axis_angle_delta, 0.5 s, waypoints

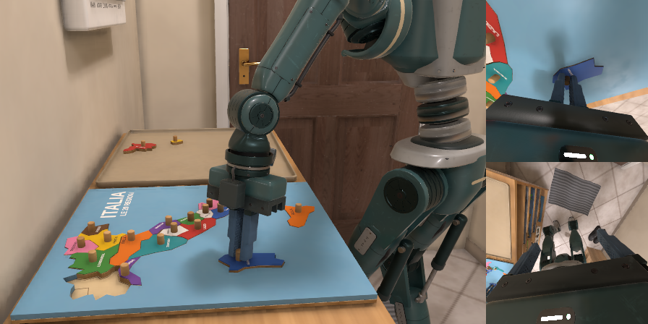R 331 -120 331, 0 0 -100, 0 -100 0, 110. L -122 668 35, -4 13 -99, -95 -30 0, 10. Base. Camera -607 1014 375, 77 -55 -32, -59 -81 0

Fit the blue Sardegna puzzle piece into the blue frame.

right position: 0.0 0.0 0.0
left position: 0.0 0.0 -0.3; rotation: -0.68 -0.67 -0.30 0.1; gripper: 0.0
base: 0.0 0.0 0.0
